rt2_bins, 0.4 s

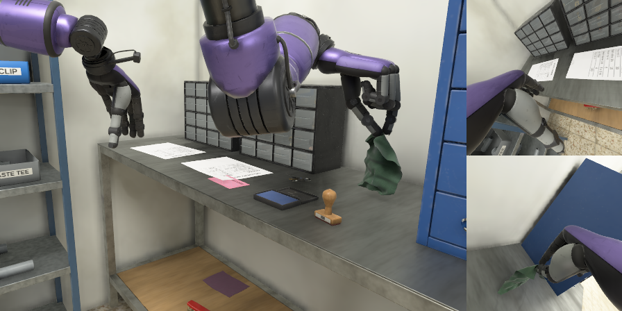R 615 -783 1081, -8 -30 -95, -24 -92 31, 0, tips 26 70 216, 29 94 218, 12 79 110, -18 75 98, -39 74 89. L 764 -24 1010, 0 0 -100, -100 0 0, 168, tips 26 19 216, 37 -182 218, 7 -183 219, -22 -184 213, -49 -181 180. Camera -349 -502 1207, 97 11 -22, 11 -99 1

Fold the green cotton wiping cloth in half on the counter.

0 128 128 128 128 128 128 255 128 128 128 128 128 128 128 128 128 128 128 128 128 128 128 128 128 128 128 128 128 0 128 128 128 128 128 128 128 128 128 128 128 128 128 128 128
